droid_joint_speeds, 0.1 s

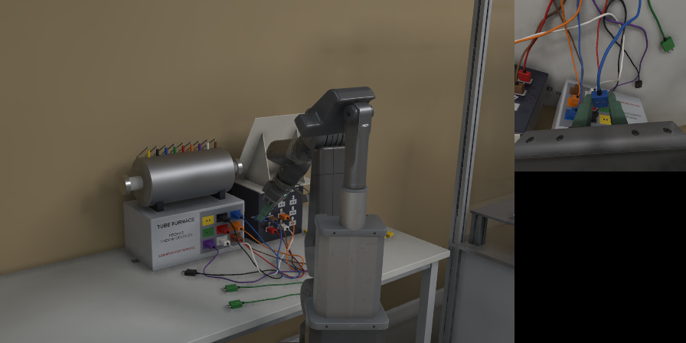R joints -16 14 90 27 58 -60, 496 155 180, 21 46 -86, -91 42 0, 24. Torso joints 330. Base. Camera -1227 218 781, 97 -2 -25, -2 -100 1

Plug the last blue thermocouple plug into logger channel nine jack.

[0.57, 0.15, -0.19, 0.06, 0.07, 0.00, 1.00, 0.000, 0.000, 0.000, 0.00]
